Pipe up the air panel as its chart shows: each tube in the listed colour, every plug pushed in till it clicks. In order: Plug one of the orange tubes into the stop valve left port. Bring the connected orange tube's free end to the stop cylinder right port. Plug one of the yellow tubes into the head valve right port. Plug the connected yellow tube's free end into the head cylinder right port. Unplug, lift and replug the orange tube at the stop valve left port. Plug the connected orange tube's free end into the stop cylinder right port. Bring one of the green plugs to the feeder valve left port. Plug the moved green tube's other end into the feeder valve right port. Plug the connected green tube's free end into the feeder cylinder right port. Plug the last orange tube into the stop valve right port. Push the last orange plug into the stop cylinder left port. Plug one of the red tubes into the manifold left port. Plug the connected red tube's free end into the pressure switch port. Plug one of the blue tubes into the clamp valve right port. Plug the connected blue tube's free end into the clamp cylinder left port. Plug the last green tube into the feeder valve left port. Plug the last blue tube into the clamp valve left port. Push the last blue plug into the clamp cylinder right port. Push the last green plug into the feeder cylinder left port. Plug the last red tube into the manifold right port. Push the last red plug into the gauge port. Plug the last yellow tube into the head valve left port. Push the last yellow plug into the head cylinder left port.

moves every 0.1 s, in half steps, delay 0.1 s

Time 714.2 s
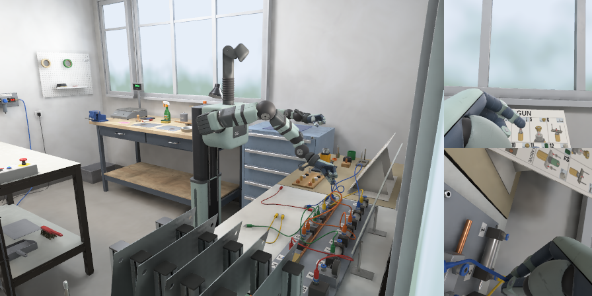C515 R624630585514569429599493512000t512536605i514546606m505537558r492534551e547549600 L642582694505541409412545516016t513481604i513440605m505464562r492467556e560578782

R473464529521506499500r500500498
R471474528531508496500m500500498r500501498
R469482527535510497500m500500498r500501498
R467488527535510497500m500500498
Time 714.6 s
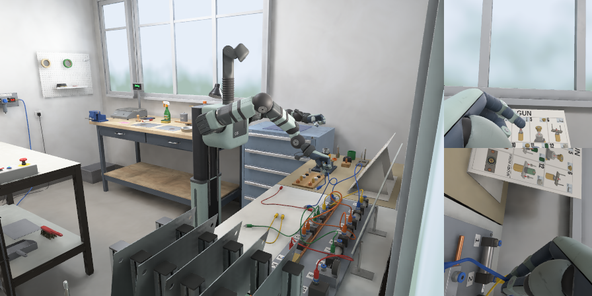C515 R618623593512582445599488504000t512536605i514546606m505538555r492535548e541539595 L642582694505541409412545516016t513481604i513440605m505464562r492467556e560578782

R467490527536510495500m500500498r500501499
R467492527536510495500m500500498e474496458
R467492527535510497500e476500459
R465496526535510497500
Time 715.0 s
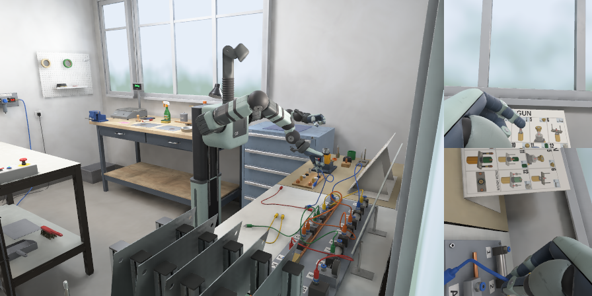C515 R612622599511593465599486494000t512536605i514546606m505538554r492536547e537537589 L642582694505541409412545516016t513481604i513440605m505464562r492467556e560578782

R465498526534510495500
R466502525534510495500
R466508525536510495500
R466512522536510495500
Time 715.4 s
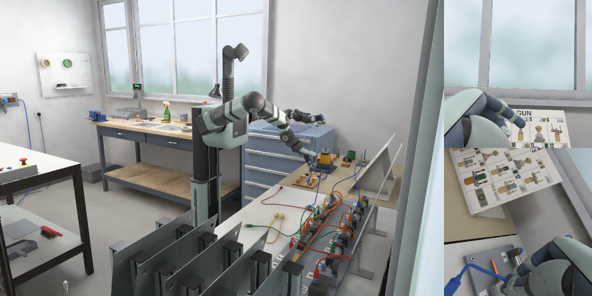C515 R604623607513599493597486481000t512536605i514546606m505538553r492536547e530539578 L642582694505541409412545516016t513481604i513440605m505464562r492467556e560578782

R465518519536510495500
R467522517535508497500
R467528513535508497500
R470532510535510494500
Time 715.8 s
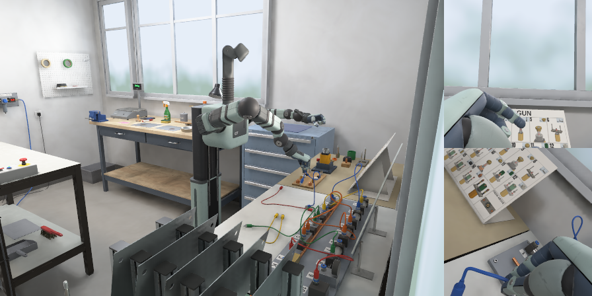C515 R598627611516598515595489472000t512536605i514546606m505538553r492536547e525543572 L642582694505541409412545516016t513481604i513440605m505464562r492467556e560578782

R472536507535510494500
R473538502535510497500
R473540499535510497500e458568460
R472540497535508494500
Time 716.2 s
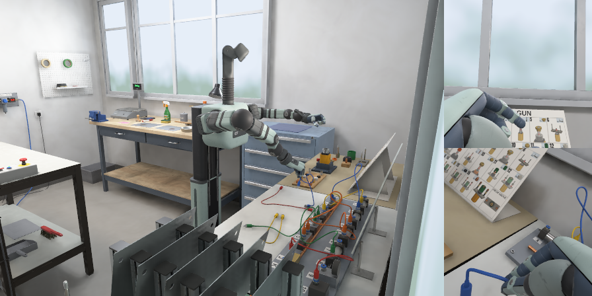C515 R593635614521590539592495462000t512536605i514546606m505538553r492536547e518554562 L642582694505541409412545516016t513481604i513440605m505464562r492467556e560578782

R473542489529508495500
R472546481522506497500
R470552464
R466558449
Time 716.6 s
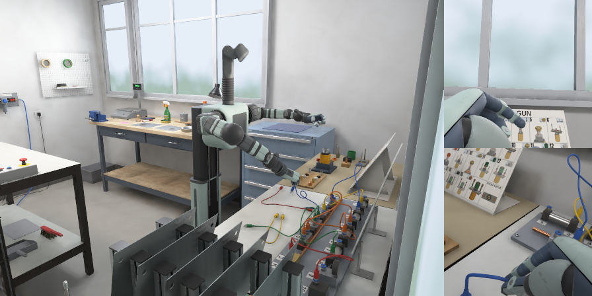C515 R586646610526580554590500457000t512536605i514546606m505538553r492536547e506570555 L642582694505541409412545516016t513481604i513440605m505464562r492467556e560578782

R468552446
R472540451
R478526466
R485516481
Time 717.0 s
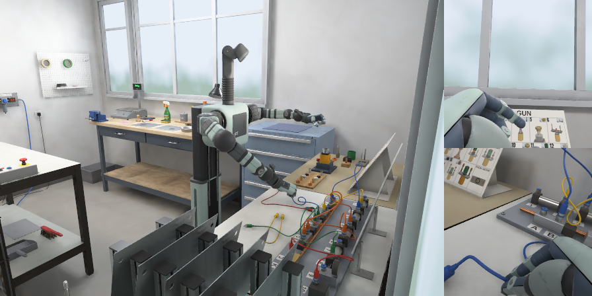C515 R581655600526580554590500457000t512536605i514546606m505538553r492536547e500574553 L642582694505541409412545516016t513481604i513440605m505464562r492467556e560578782

R493506490
R497502498
hold
hold
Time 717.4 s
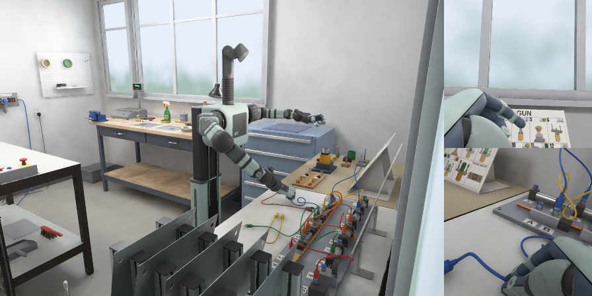C515 R580656599526580554590500457000t512536605i514546606m505538553r492536547e498575553 L642582694505541409412545516016t513481604i513440605m505464562r492467556e560578782

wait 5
Rt503520492i503481492
Rt502507497i501493497m500500502r500499503
Rt501490499i499508499m500500504r500500505
Rt501485499i498514499m500499506r500500506
